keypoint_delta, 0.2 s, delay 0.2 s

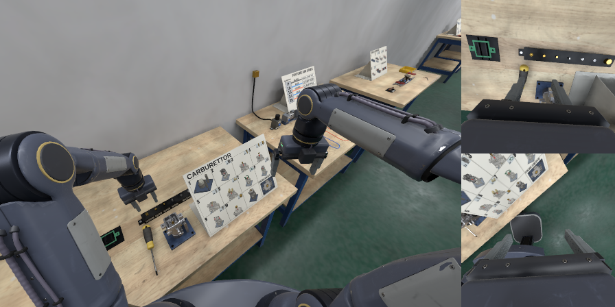R 188 403 348, 0 100 0, 100 0 6, 110. L -329 621 369, 0 100 -1, 80 0 60, 56. Base. Camera 772, 0 69 73, 100 0 0

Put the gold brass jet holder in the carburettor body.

R500500500 L462559515472501481527501523 B500500500
